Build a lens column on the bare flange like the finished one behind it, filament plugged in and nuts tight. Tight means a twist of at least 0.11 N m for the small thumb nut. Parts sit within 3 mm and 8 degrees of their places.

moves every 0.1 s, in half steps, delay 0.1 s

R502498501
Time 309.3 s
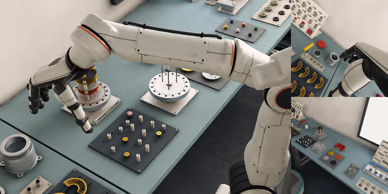C542 R435688444500600498413501548136t521485675i530648677m506649678r482650673l460647646e567655426

B498497500
B494488500
B489476500
B484465500
B480456500
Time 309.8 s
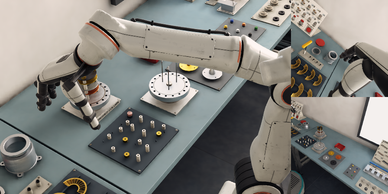C542 R441688449500600499413501548136t521485675i530648677m506649678r482650673l460647646e572655430

B476450500
B474445501
B473443501
B474444500
B476448500
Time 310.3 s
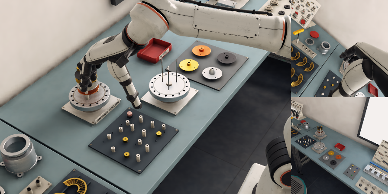C542 R465687465500600499412501548136t521485675i530648677m506649678r482650673l460647646e597655447

B478454500
B482463500
B487472500
B493483500
hold
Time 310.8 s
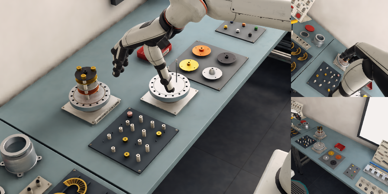C542 R487687480499600498412500548136t521485675i530648677m506649678r482650673l460647646e618655461

hold
hold
hold
hold
R502502501
R502514501e500514500
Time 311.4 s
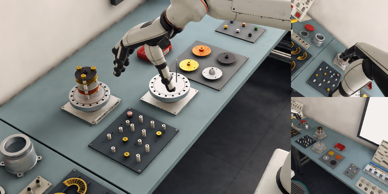C542 R487687480500600498412501548136t521485675i530648677m506649678r482650673l460647646e619655462

R502530501e500532500
R502542501e500542500
R502550501e503542499
R502550501e503542499
R502542501e502542501
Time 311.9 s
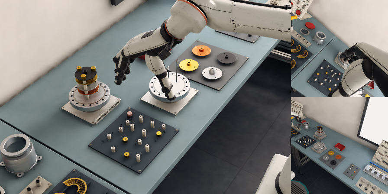C542 R487697480500600498412501548136t521485675i530648677m506649678r482650673l460647646e619663462

R502536501e500542500
R502526501e496542500
R502510501
hold
hold
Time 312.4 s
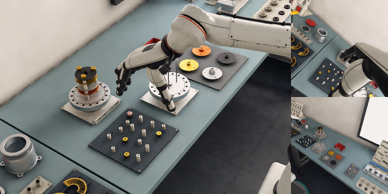C542 R487705480500600498412501548136t521485675i530648677m506649678r482650673l460647646e619673462

hold
hold
hold
Ri498500500m500488500r500497501
Ri496500500m500457491r500465500l501486506
Ri493500500m501426462r501423476l505444506
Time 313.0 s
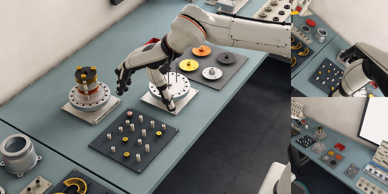C542 R487705480500600498412501548136t521485675i529648677m506639678r482646674l460646646e619672462

Ri494500499m503434441r503420439l510414475
Rm506465444r504454427l509432438
Rm502490475r502488452l505472442
Rm500498488r501499483l500498471
Rr500500497l500503491
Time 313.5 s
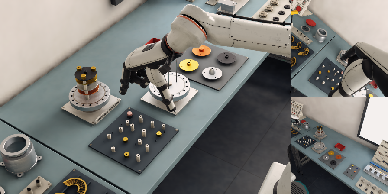C542 R487705480500600498412501548097t521484675i522643678m509562611r486557596l470554592e619672462

R502498505t500503501i500499500m500500495r500500498l500501494
R498490520496504502500t500508501i500494500
R493492537490510506500t500511501i500492499
R489524556486514508500t500512500i500493498
R486560570484516512500t499512500i499492499
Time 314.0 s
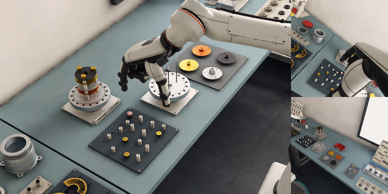C542 R485705486497600494415501552081t522495677i522633678m509562605r486557594l469555585e618672462

R486578577483518513500t499512500i499488500
R487578580485518514500t500513500i500486500
R482576580487520515500t500512500i500487500
R479578578487520515500t500511500i500487500
R479580573488520516500t500510500i500488500
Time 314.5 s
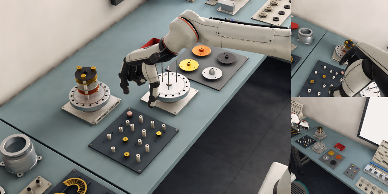C542 R480725506484597480424501565052t521515677i521614678m509562605r486557594l469555585e616672461

R482582572488520516500t500510500i500488500
R485580574488520516500t500510500i500489500
R487578575488520516500t500510500i500489500
R487578571490520517500t500510500i500490500
R489580560492518518500t500511500i500495500
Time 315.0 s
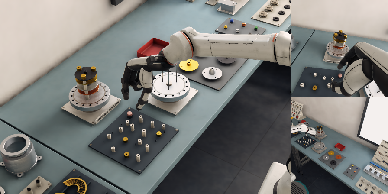C542 R474747526467590471436501577026t521531677i522595678m509562605r486557594l469555585e608672464

R494578538494516515500t501500500i500499500
R500566516496512511500t501508498i501489498m500500498r500500498l501500498
R501536503t500502500i500499500m500500501r500501500l501500500
R503510499t499503500m500500501r500500501
Rt499502501l500500501
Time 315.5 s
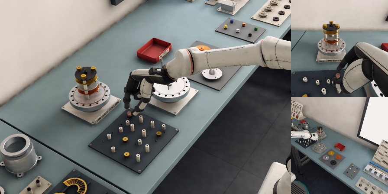C542 R472762533456585470443500582014t522540676i522588678m509562605r486557593l470555584e602673469

Rt501508498i501492498m500500498r500500498l500500498
Rt500502500i499501500m499500500r499500500l500500499
Rr500500501l500500501
Ri499505501m500500501l500500501
R501496498
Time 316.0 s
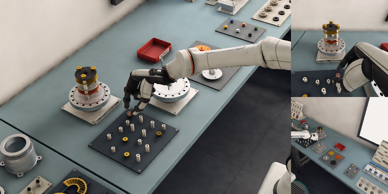C542 R472762533456585471444499583012t521543676i522590678m508562606r486557594l469555585e602673468

hold
hold
R502502501
R502514508
R501526514500502500500
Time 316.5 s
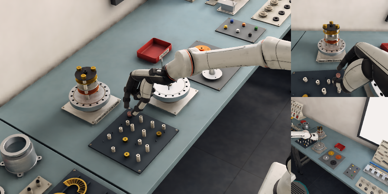C542 R472762533456585471444499583013t521542676i522590678m509562606r486557594l469555585e602672468

R500530512
R502526505t500503500i500498500
R502514501t500505500i500496500
R500506500t500505500
R501504498t500504500i500496500
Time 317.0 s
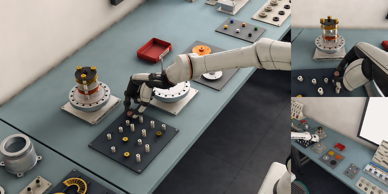C542 R472768535456585471444499583008t521546677i522588678m509562605r486557594l470555585e599673471

Rt500504500i500496500
Rt500504500i501496500
R503502499t500501499i500498499
Rt500507498i501493498m500500497r500501497l500500498
Rt501512496i502488496m500499495r500500496l501501496
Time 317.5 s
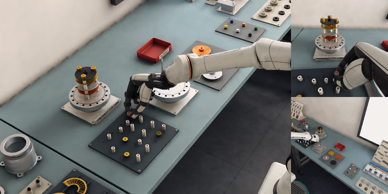C542 R472769535457586472444499583003t521548677i522584678m509562605r486557594l470555585e599673471

Rt501515496i502487496r500500496
R503496499m500500495r500500496l501501496
R503492499m500500495r500500496l501501497
R503486499m500500496r500500496l500501497
R503478499i502487496m500500496r499501496l500501497
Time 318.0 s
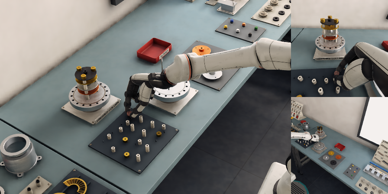C542 R472768535457585471444499583001t521550676i522583678m509562597r486557587l470557578e599673471

R504456500t502512497i502489497m500500496r499501496l500501497
R507434504t501507498i501494498m500500496r500501496l500501497
R515410513t501506498m500500496r500501497l500501497
R528400520t501508498i501492498m500501497r500502497
R542398528t501510497i501491497m500502498
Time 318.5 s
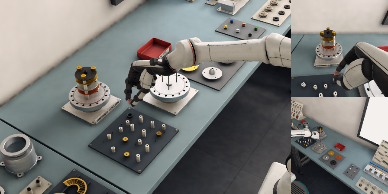C542 R474752537456585472445499583002t521550676i523584678m509562591r486558581l469559573e604672468

R553402537t501511497i501489497m500502498r499502499l500500499
R555404541t502512496i502488496r499502499
R556408543t502514496i502487496
R564426550
R576452557
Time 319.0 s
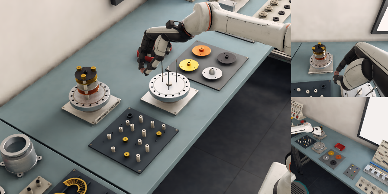C542 R488726547455585472445499583002t522550676i522583678m510564589r485561579l469559572e610672463

R587480561
R588502559
R567524545
R540534527
R516526512
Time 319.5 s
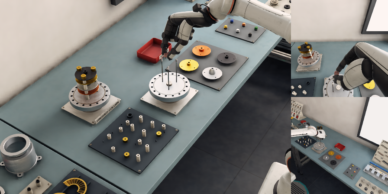C542 R508725561455585471444499583002t522550676i522583678m510564589r485561579l469559572e611672462

R505510503
Rt501511496i502489496
Rt501506498i501493498
R501504498t501505498i501495498
R500526500500498500500m500499501
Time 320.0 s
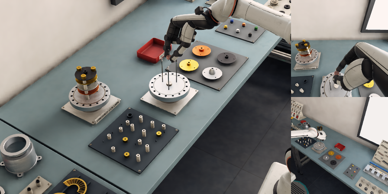C542 R509728562456585471444499583003t522550676i522583678m510564589r485561579l469559572e611672462

R500552500500496500500t501506499l501500501
R499578502i501494499
R499590502500496500500t501508498i501492498l501500500
R500582500t501510497i501491497
R503562499500498500500t501511497i501489497m500501499
